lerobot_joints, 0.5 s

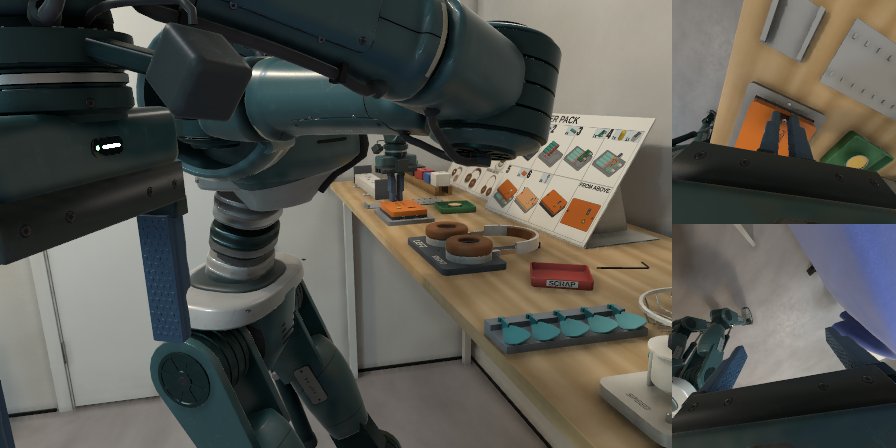R joints 88 18 73 113 85 107 48, 164 -571 1075, 0 0 -100, 0 -100 0, 110. L joints 46 116 -98 75 128 -53 72, 79 727 895, -1 -1 -100, 79 61 -2, 12. Torso joints 421. Base. Camera 340 -756 1200, -28 93 -24, 96 28 -4
{"right_j1.pos": 87.9, "right_j2.pos": 18.2, "right_j3.pos": 72.7, "right_j4.pos": 112.9, "right_j5.pos": 84.7, "right_j6.pos": 107.3, "right_j7.pos": 48.4, "right_grip.pos": 100, "left_j1.pos": 45.9, "left_j2.pos": 116.4, "left_j3.pos": -98.4, "left_j4.pos": 74.9, "left_j5.pos": 127.6, "left_j6.pos": -52.8, "left_j7.pos": 71.6, "left_grip.pos": 11, "t1.pos": 421.5, "forward.pos": 0.0, "left.pos": 0.0, "turn_left.pos": 0.0}

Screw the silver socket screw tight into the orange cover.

{"right_j1.pos": 87.9, "right_j2.pos": 18.2, "right_j3.pos": 72.7, "right_j4.pos": 112.9, "right_j5.pos": 84.7, "right_j6.pos": 107.3, "right_j7.pos": 48.4, "right_grip.pos": 100, "left_j1.pos": 45.9, "left_j2.pos": 116.4, "left_j3.pos": -98.3, "left_j4.pos": 74.8, "left_j5.pos": 127.6, "left_j6.pos": -52.8, "left_j7.pos": 71.7, "left_grip.pos": 9, "t1.pos": 421.5, "forward.pos": 0.0, "left.pos": 0.0, "turn_left.pos": 0.0}
